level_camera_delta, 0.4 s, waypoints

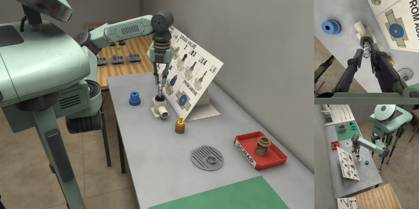R 23 443 830, 0 100 0, 97 0 -23, 19. Base. Camera 611, 1 56 83, 100 -2 0

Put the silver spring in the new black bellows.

R500510500500500500494 B500500500
